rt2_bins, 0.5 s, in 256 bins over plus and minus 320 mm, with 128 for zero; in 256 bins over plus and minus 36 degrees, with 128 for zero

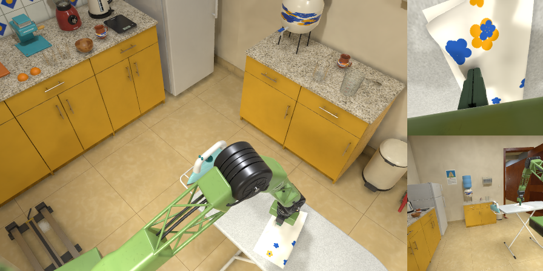R 895 -56 879, 0 0 -100, 41 -91 0, 0. Base. Camera 287 -388 2231, 34 54 -77, 84 -54 0

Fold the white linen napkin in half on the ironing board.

0 126 134 128 128 128 128 255 128 128 128
